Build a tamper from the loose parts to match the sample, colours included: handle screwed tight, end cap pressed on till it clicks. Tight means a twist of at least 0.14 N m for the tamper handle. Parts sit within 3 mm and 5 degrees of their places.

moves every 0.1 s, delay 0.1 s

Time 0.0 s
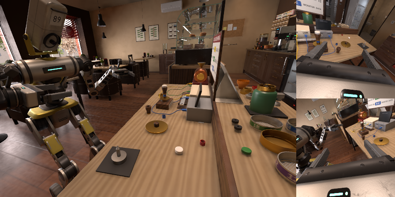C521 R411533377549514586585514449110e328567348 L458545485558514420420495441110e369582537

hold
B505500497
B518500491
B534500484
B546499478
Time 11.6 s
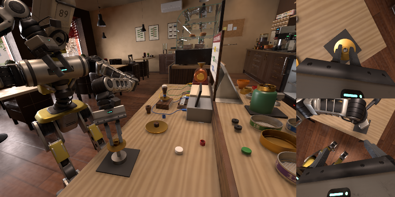C521 R421517376541591511526500403110e364507320 L465580348519590461410500456023e470547438

L501513501
L501516501
L500515500
L499515500
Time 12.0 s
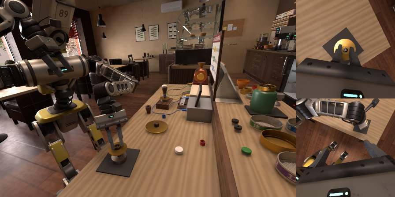C521 R421517376541591511526500403110e364507320 L466586348519590461410500456023e469549440

L500515500
L500514500
L500513500
L500508500
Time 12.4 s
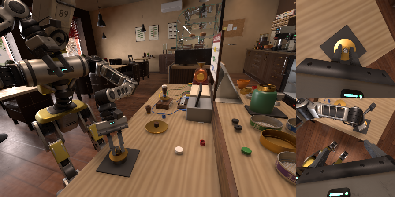C521 R421517376541591511526500403110e364507320 L466592348519590461410500456023e468552440

hold
hold
L500501500500500500525
hold
hold
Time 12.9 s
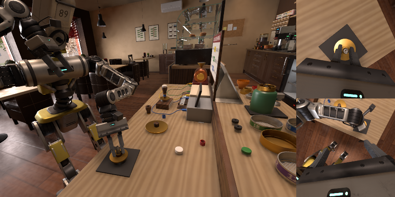C521 R421517376541591511526500403110e364507320 L466593348519590460410500456028e468552440

hold
L500493501
L500480501
L502469502500499500500
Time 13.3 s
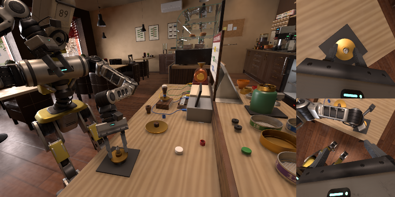C521 R421517376541591511526500403110e364507320 L465591349519590461410500456048e469551440

L504464507501497500500
L511467517501495501500
L519475531501492501500
L525485541501489501500
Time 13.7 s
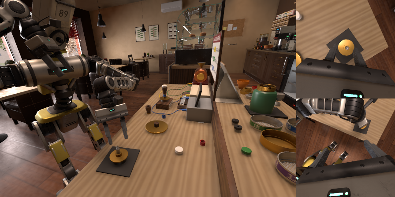C521 R421517376541590511526500403110e364507320 L468577352521590462412500452048e472546441

L528492545501487501500
L528497547502485501500
L528500547502485501500
L529501547501484501500
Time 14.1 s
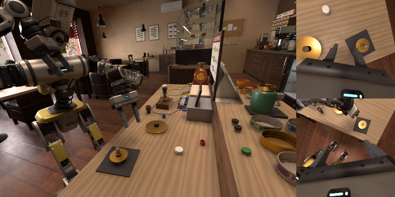C521 R421517376541590511526500403110e364507320 L482573373527591469425500434048e479545460

L529503547501484500500
L528504547501484500500
L528505546500484500500
L528506546500484499500
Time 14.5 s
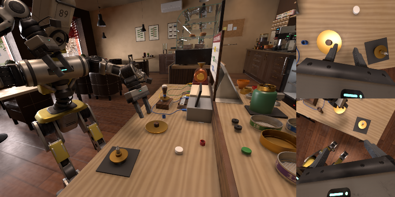C521 R421517376541590511526500403110e364507320 L494574391533591476441500419048e480545473

L528507546500485499500
L528508546500486499500
L528510546500486499500
L526512543500488498500
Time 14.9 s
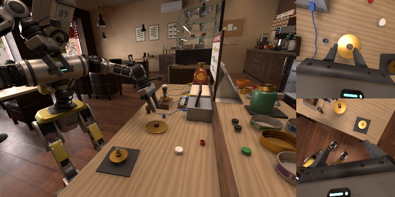C521 R421517376541590511526500403110e364507320 L509577413539591485463500407048e478543494

L522515537500491498500
L515518526500494499500
L508518512500496500500
L502514503
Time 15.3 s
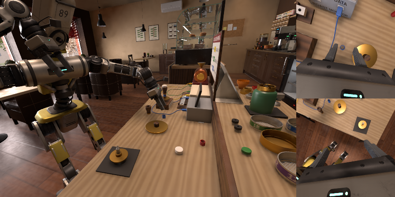C521 R421517376541590511526500403110e364507320 L517583426542590489474500403048e476542502

hold
L500501500
hold
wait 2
L500508500
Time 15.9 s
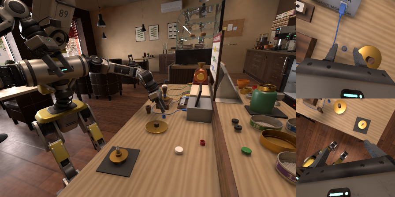C521 R421517376541591511526500403110e364507320 L518587427542590490476500403048e475543502

L500516500
L500520500499500500500
L500520500
L500517500
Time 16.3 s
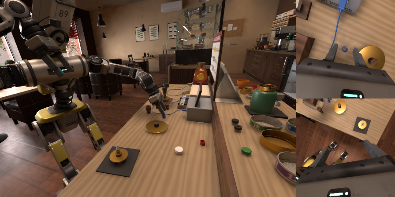C521 R421517376541591511526500403110e364507320 L518594427542590489476499403048e474546502

L500512500
L500506500
hold
hold
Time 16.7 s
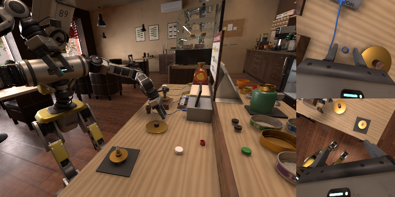C521 R421517376541591511526500403110e364507320 L518598427542590489476500403048e474547502

hold
L500500500500501500460
L500500500500501500460
L500500500500500500472
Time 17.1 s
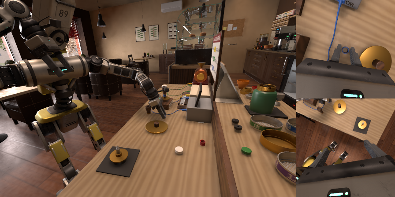C521 R421517376541591511526500403110e364507320 L518598427542590489475499403021e474547502

hold
L500493499
L499482497500502500500
L493473489501504500500
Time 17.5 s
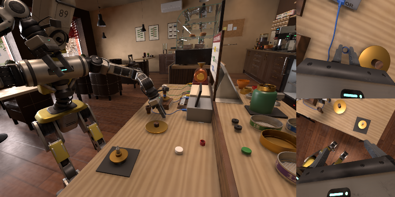C521 R421517376541591511526500403110e364507320 L518595426542590488474499403021e474546502

L485471476501507501500
L479474465501510501500
L476480459501512501500
L474485456501514502500
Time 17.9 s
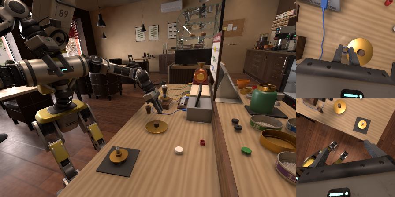C521 R421517376541591511526500403110e364507320 L510584415540590485463500407021e477545496

L473488455500515502500
L472490454500515501500
L472492454500516501500
L472492453499516500500
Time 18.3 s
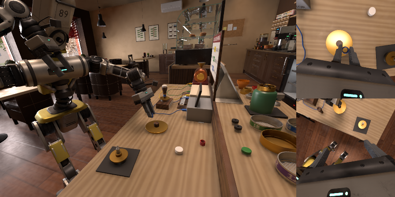C521 R421517376541591511526500403110e364507320 L497579396533591477443500418021e479547480

L472493454499516500500
L472495454499516500500
L472495453499515500500
L472496453499515499500
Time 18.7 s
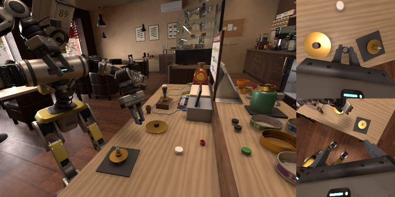C521 R421517376541591511526500403110e364506320 L482576373526591468423500436021e478547459

L472497454498514499500
L473498455498512499500
L474499457498511499500
L479502466499508499500
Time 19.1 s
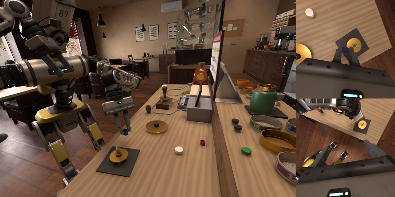C521 R421517376541591511526500403110e364506320 L470575354520590462412500452021e472545443

L487506479499505499500
L494509490
L498509497
L500507500
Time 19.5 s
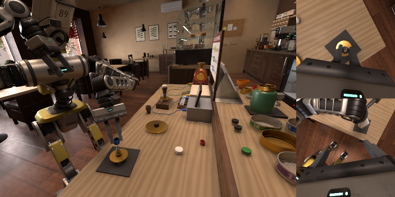C521 R421517376541591511526500403110e364507320 L466579348519590460410500456021e470546438

hold
L500501500
hold
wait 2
L500506500
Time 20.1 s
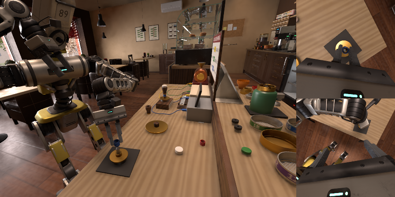C521 R421517376541591511526500403110e364507320 L466580348519590460410500456021e470547439

L500513501
L500516501
L500515500
L500514500
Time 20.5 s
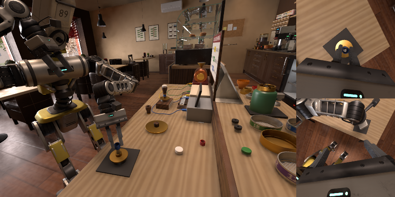C521 R421517376541591511526500403110e364507320 L466584348519590461410500456021e469549439

L500513500
L501508500
hold
hold
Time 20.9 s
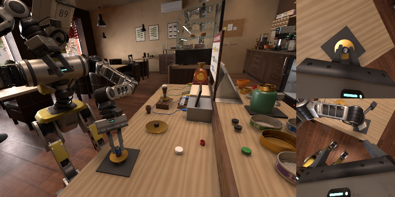C521 R421517376541591511526500403110e364507320 L466589348519590460410500456021e468551440

L500501501501500501540
L500501501501500501540
L500500500500500500532
hold
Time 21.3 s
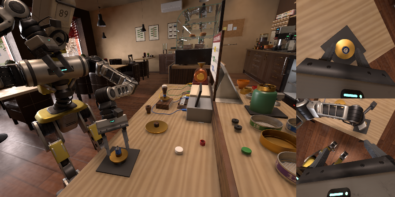C521 R421517376541591511526500403110e364507320 L466589348519590461410500456061e468551440

L500493500
L500481500
L501472502500499500500
L502471506500498501500
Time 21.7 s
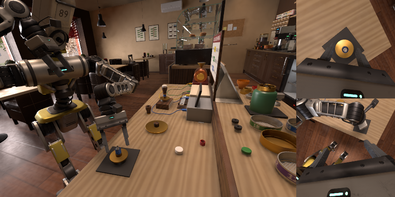C521 R421517376541591511526500403110e364507320 L466582349519590461410500456064e470548439

L505476517501494504500
L508483533501490506500
L510489542501487507500
L511493544502485508500
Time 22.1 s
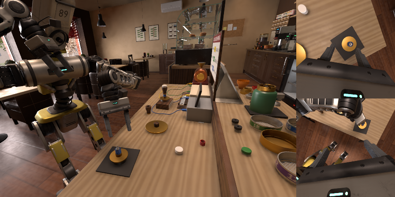C521 R421517376541590511526500403110e364507320 L469574361517592464417494444064e474546448

L510496542503484509500
L510498541503483508500
L510499539502483508500
L509499538502484508500
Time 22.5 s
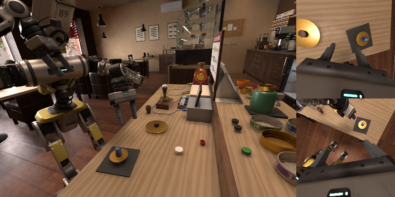C521 R421517376541590511526500403110e364507320 L474572377515595471433488427064e477547457

L509499537503484507500e505496528
L509499535503483507500e506490528
L508499535504483507500e506486529
L508500535504484506500e503489528
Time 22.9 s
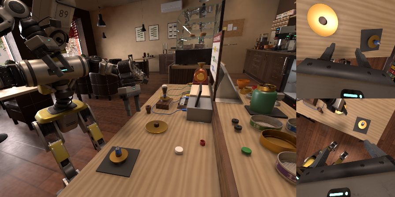C521 R421517376541591511526500403110e364507320 L479572395510597479458485411064e481544473

L508500535503484506500e500493528
L509500536503483506500
L509501536504483505500e498492528
L509501537504483505500e497487530
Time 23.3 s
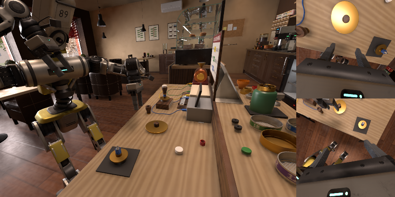C521 R421517376541590511526500403110e364507320 L484572410507599486483488402064e481541486

L509501538504483504500e495487531
L509502539504483504500
L510503541504484504500
L511504544505484504500
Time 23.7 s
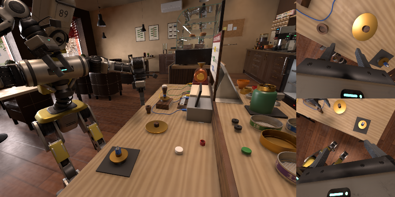C521 R421517376541591511526500403110e364507320 L489573428503600493509493401064e478536500

L511507543505484503500
L510511539504486503500
L507514528503491502500
L503516514501495501500
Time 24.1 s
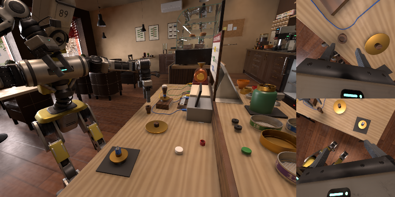C521 R421517376541591511526500403110e364507320 L493576443500600499528499404064e474533511

L501513505501498500500
hold
hold
L500500499
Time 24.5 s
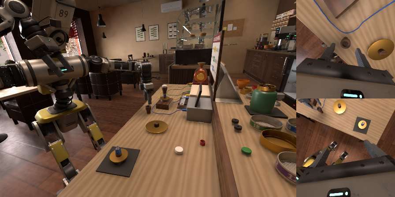C521 R421517376541591511526500403110e364507320 L494580445500600500531500405064e472533513

hold
hold
hold
L500511500
L500523501
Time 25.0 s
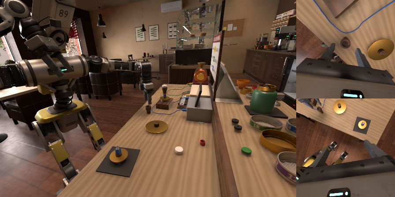C521 R421517376541591511526500403110e364507320 L494580445500600500531500405064e473533513

L500529501499500500500
L500529500
L500525500
L500518500
